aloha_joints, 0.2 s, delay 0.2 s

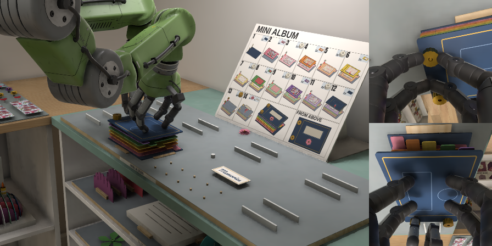R joints -28 -21 50 75 161 114 -6, 400 62 883, 1 37 -93, -100 2 0, 36, tips 19 -26 146, 18 26 146, -18 26 147, -18 -26 147. L joints -4 -38 91 39 39 -118 119, 420 176 878, -7 2 -100, -25 -97 0, 14, tips 19 14 146, 18 -15 145, -18 -5 142, -18 5 142. Torso joints 777. Base. Camera -225 -936 1277, 55 77 -32, 81 -58 1
[-0.075, -0.665, 1.583, 0.678, 0.676, -2.055, 2.085, 0.11, 0.019, 0.014, 0.146, 0.018, -0.015, 0.145, -0.018, -0.005, 0.142, -0.018, 0.005, 0.142, -0.486, -0.364, 0.873, 1.312, 2.813, 1.991, -0.103, 0.29, 0.019, -0.026, 0.146, 0.018, 0.026, 0.146, -0.018, 0.026, 0.147, -0.018, -0.026, 0.147, 0.777, 0.000, 0.000, 0.000]

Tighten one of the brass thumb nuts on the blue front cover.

[-0.071, -0.645, 1.507, 0.784, 0.693, -2.115, 1.819, 0.00, 0.018, -0.013, 0.131, 0.018, 0.022, 0.123, -0.018, 0.021, 0.124, -0.018, -0.021, 0.124, -0.486, -0.386, 0.915, 1.284, 2.818, 1.980, -0.099, 0.31, 0.018, -0.026, 0.146, 0.018, 0.028, 0.147, -0.018, 0.026, 0.147, -0.018, -0.026, 0.147, 0.774, 0.000, 0.000, 0.000]
